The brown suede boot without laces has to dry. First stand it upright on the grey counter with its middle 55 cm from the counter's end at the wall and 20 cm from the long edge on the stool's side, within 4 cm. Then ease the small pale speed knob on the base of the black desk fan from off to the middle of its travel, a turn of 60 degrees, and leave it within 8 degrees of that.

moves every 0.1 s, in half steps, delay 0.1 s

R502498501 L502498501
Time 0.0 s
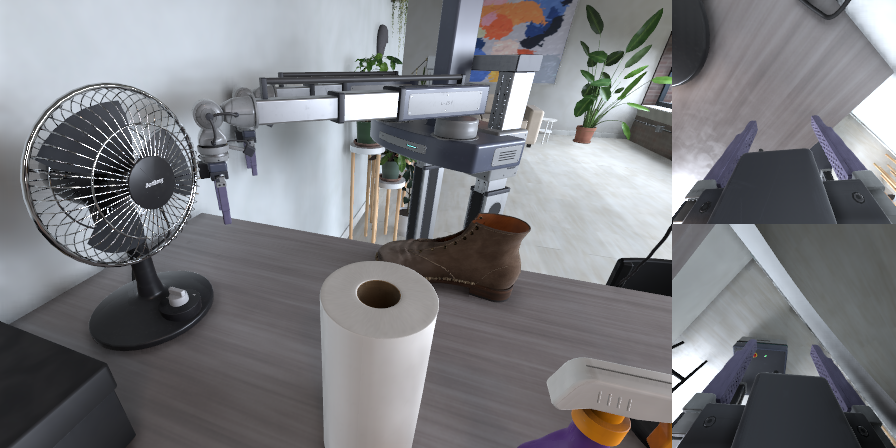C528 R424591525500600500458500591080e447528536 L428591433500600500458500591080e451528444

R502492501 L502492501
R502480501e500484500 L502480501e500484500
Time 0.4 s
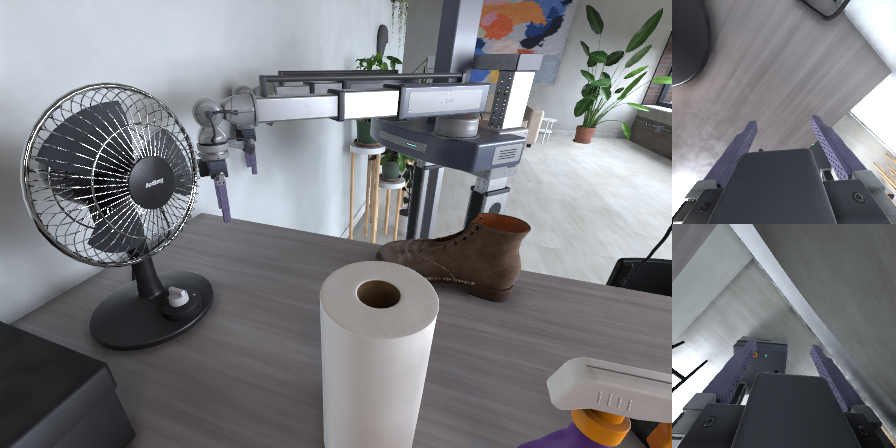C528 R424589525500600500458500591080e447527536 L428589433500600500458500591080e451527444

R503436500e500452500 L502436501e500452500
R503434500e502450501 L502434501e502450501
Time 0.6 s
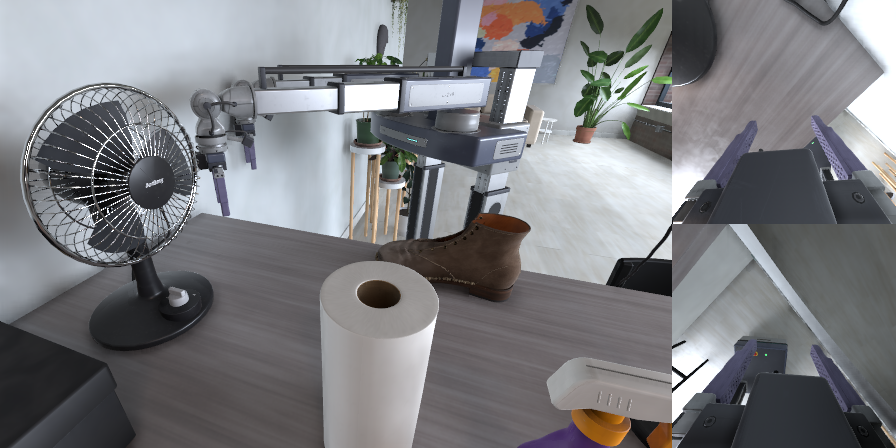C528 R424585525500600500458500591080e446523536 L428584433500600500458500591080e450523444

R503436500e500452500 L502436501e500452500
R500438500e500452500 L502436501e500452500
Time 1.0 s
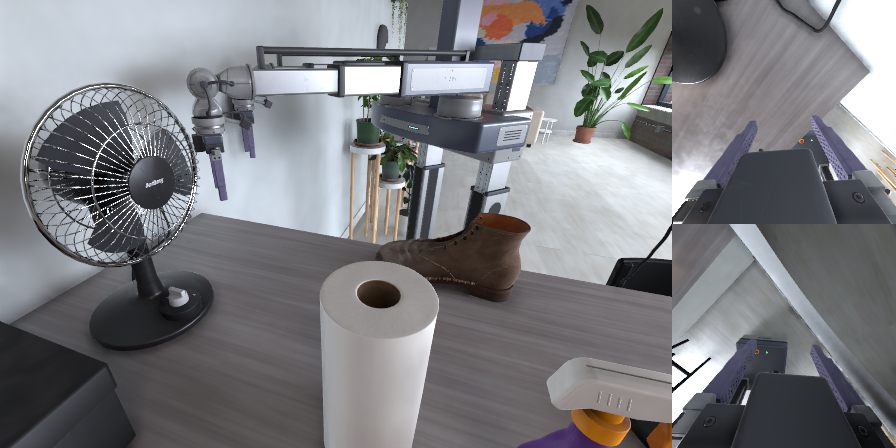C528 R424574525500600500458500591080e447513536 L428574433500600500458500591080e450513444

R502454501e500456500 L500452500e500456500
R500472500
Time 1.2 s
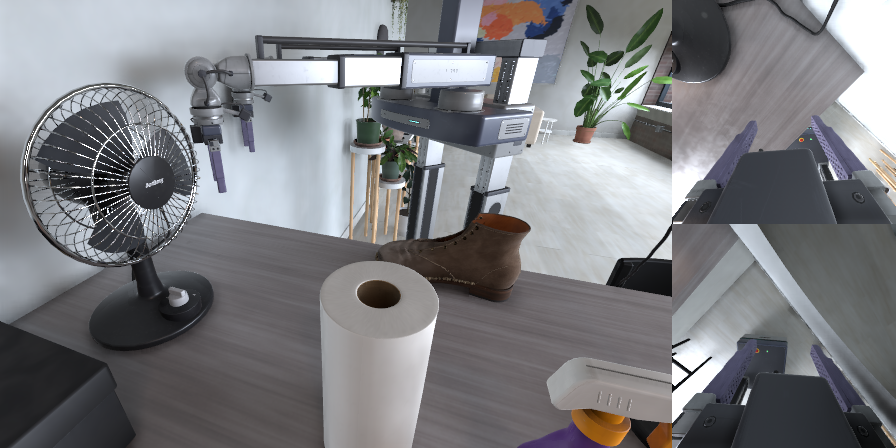C528 R424569525500600500458500591080e447508536 L428569433500600500458500591080e450508444

hold
L503500500
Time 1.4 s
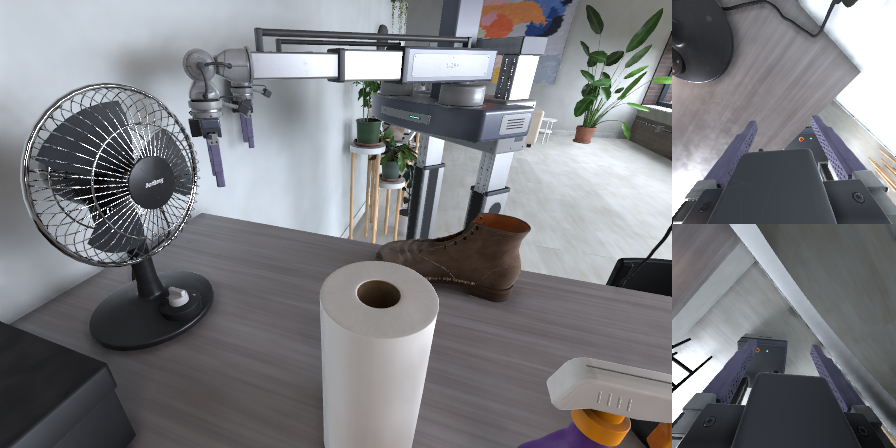C528 R424567525500600500458500591080e447504536 L428567433500600500458500591080e450504444

hold
hold
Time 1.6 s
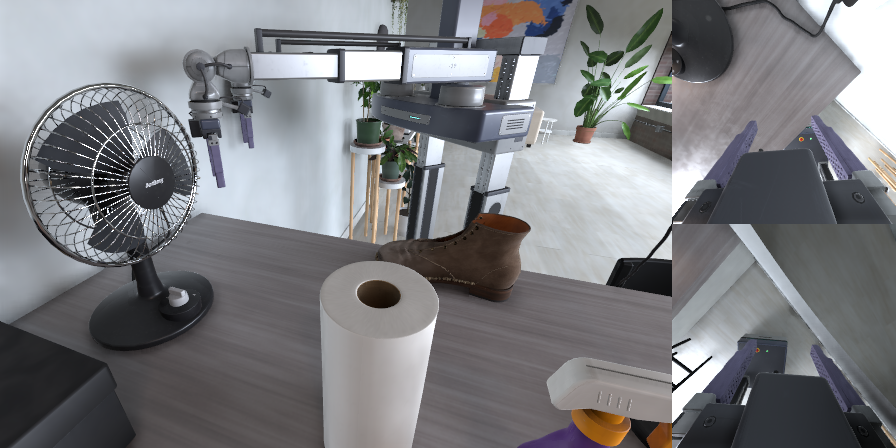C528 R424568525500600500458500591080e446505536 L428568433500600500458500591080e450505444

hold
R520498490 L529498491500496500480
R538498478 L558498480500492500500
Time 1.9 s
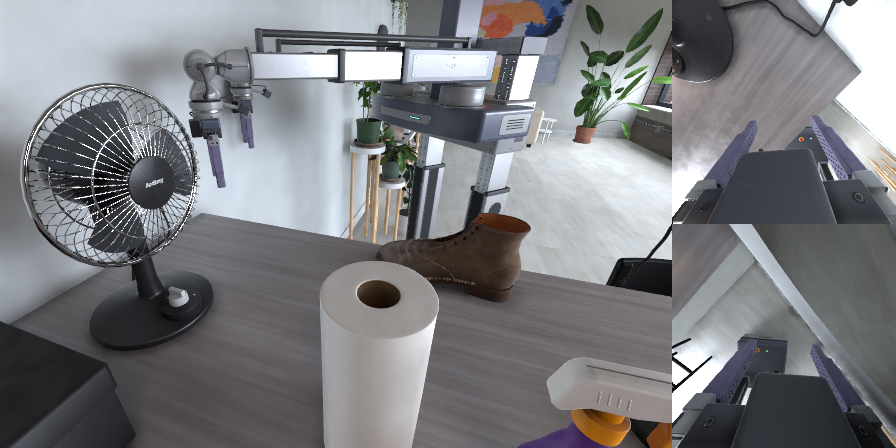C528 R424568525500600500458500591080e446505536 L428567433500600500458500591080e451505444

R551498470 L583498471500490500500
R550496472 L561496480
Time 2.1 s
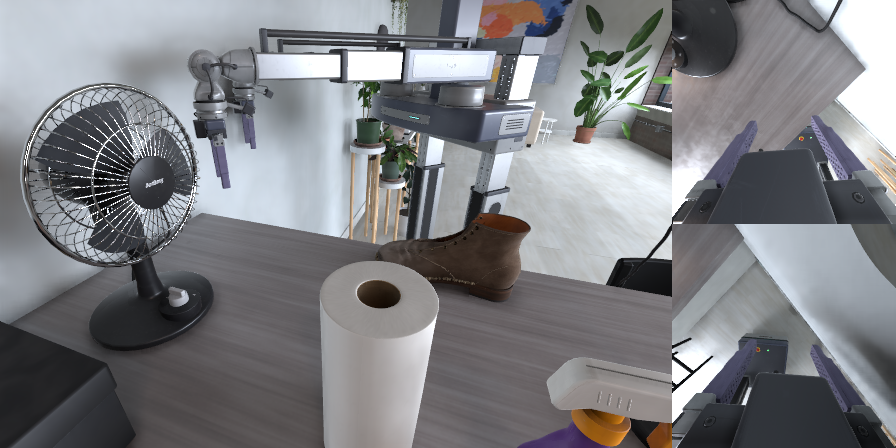C528 R427568523500600500457500590080e450505534 L433568431500600500455500589080e455505442

R533498482 L529498491
L503498500
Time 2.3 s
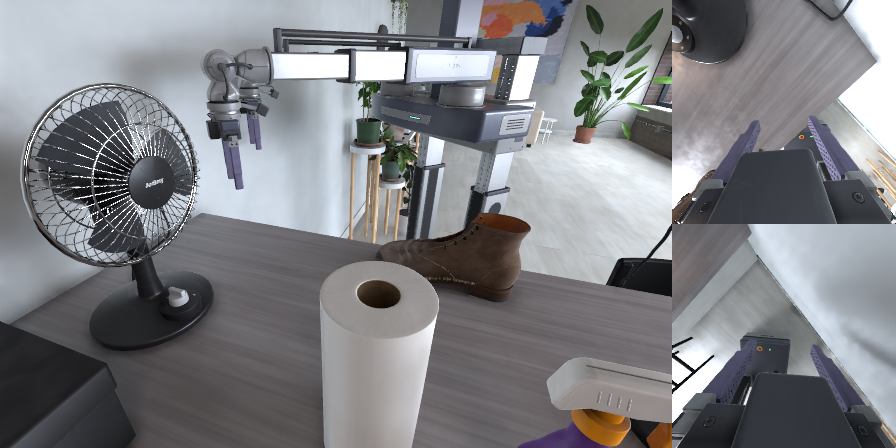C528 R432567520500600500457500591080e454505532 L440567429500600500453500588067e462505440

hold
L500498500
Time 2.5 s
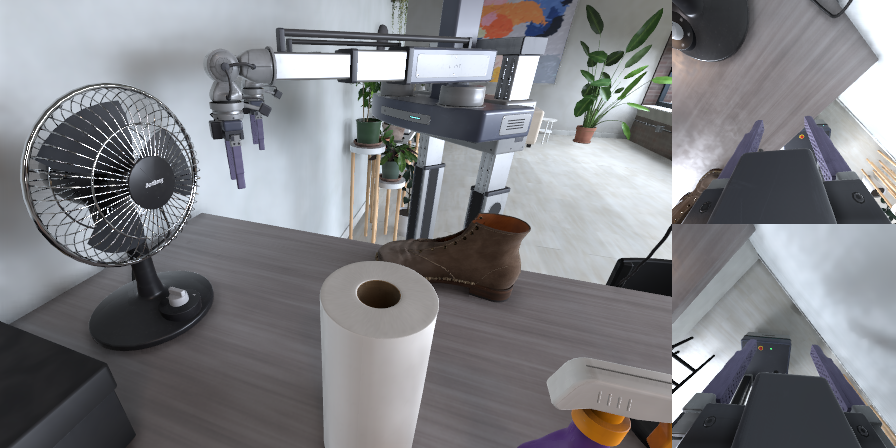C528 R433567519500600500458500591080e456505531 L440567429500600500453500588060e462505440

hold
hold
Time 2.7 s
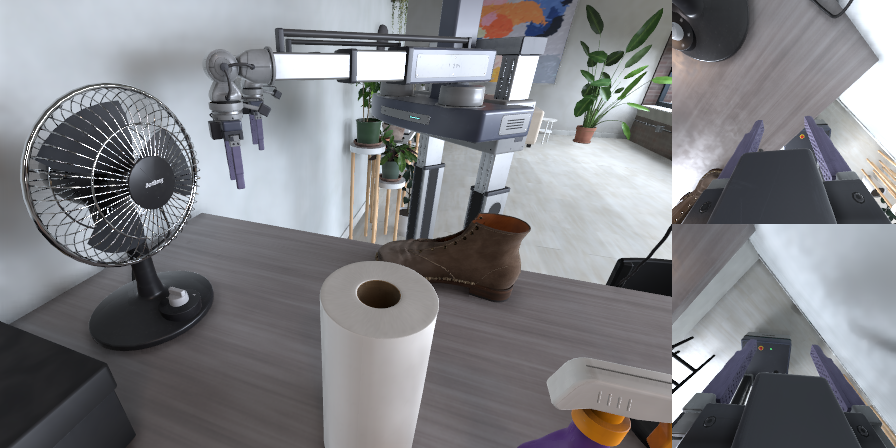C528 R433568519500600500458500591080e455505531 L440567428500600500453500588060e462505440

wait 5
L503498500
R502498501 L509498494500498500500
L520498482
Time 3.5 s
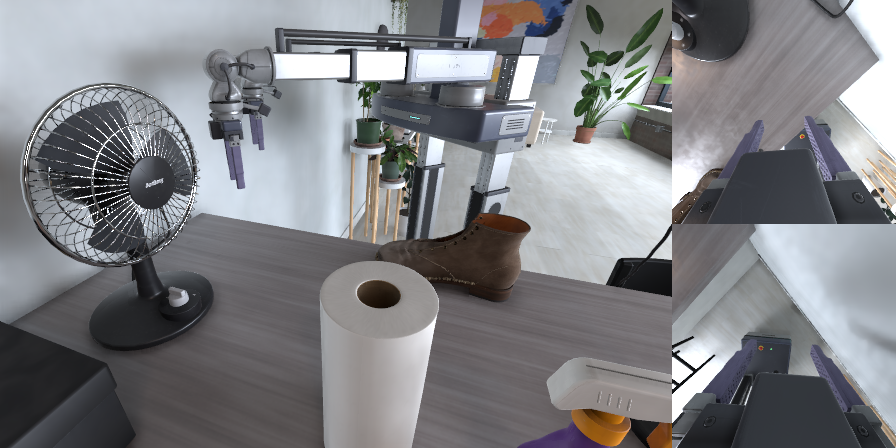C528 R433568519500600500458500591080e455505531 L440567428500600500453500588060e462505440

L535498466500496500500
L549498449500494500500
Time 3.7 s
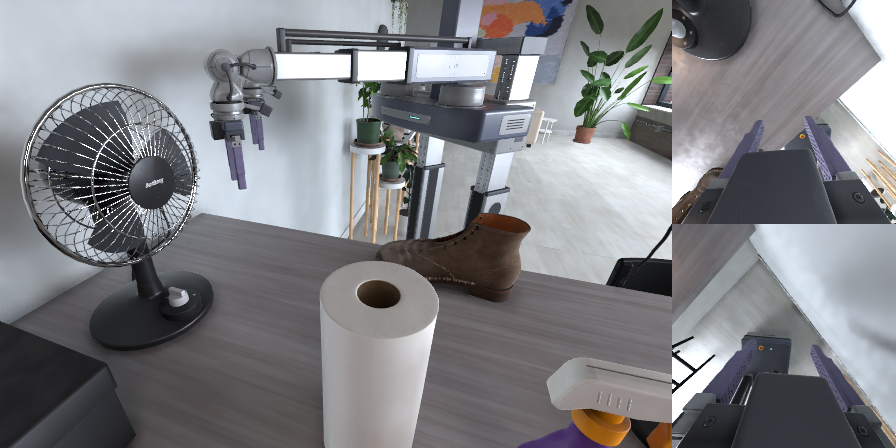C528 R433568519500600500458500591080e455505531 L442567427500600500452500588060e464505439

L564498435500490500500
L578498426500490500500
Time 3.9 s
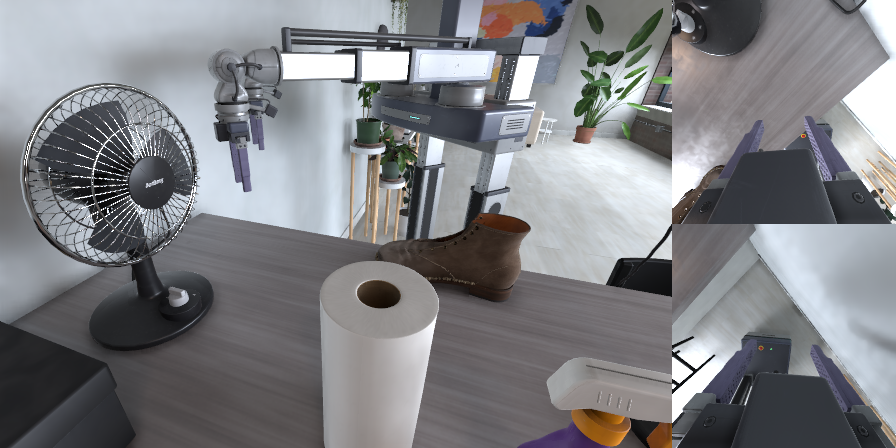C528 R433568519500600500458500591080e455505531 L446567422500600500451500587060e468505435

R502498501 L594498417500488500500
L610498409500486500500
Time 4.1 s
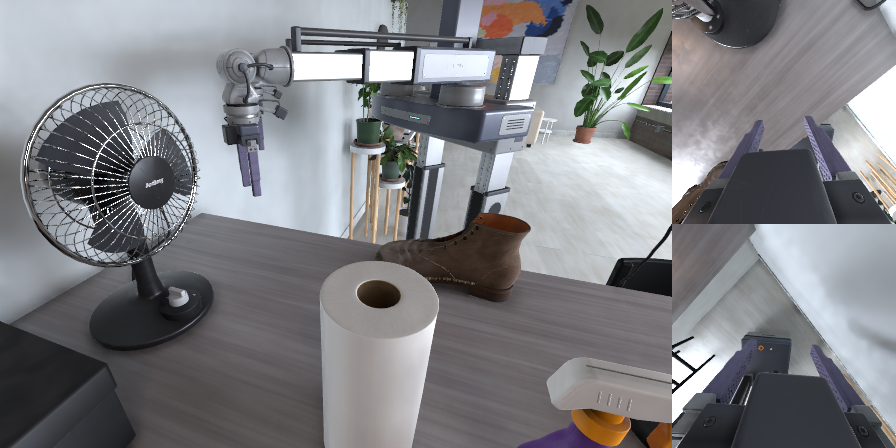C528 R433568519500600500458500591080e455505531 L453567415500600500448500585060e474505429

L624498407500484500500
L637498406498484499500
